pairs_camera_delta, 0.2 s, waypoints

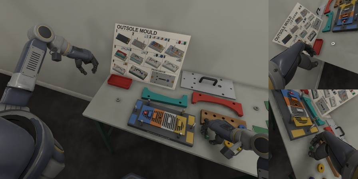R 327 209 586, 0 64 77, -31 -73 61, 27, tips 15 25 125, 23 68 126, 6 68 125, -10 41 66, -22 39 60. L -221 -90 652, 0 64 77, -91 33 -27, 24, tips 15 -27 125, 23 -66 125, 7 -66 125, -10 -40 66, -21 -39 59. Base. Camera 607, 0 -64 -77

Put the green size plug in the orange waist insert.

R: position x=+0 y=+0 z=+0 grip=-11 thumb thumb_x=+0 thumb_y=+6 thumb_z=+0 index index_x=+0 index_y=-6 index_z=+0 middle middle_x=+0 middle_y=-5 middle_z=+0 ring ring_x=+0 ring_y=+0 ring_z=-1 little little_x=+0 little_y=+0 little_z=+0 | L: position x=+0 y=+0 z=+0 grip=+1 thumb thumb_x=+0 thumb_y=+1 thumb_z=+0 middle middle_x=+0 middle_y=+0 middle_z=+0 ring ring_x=+0 ring_y=+0 ring_z=+0 little little_x=+0 little_y=+0 little_z=-1 | base forward=+0 left=+0 turn_left=+0.0
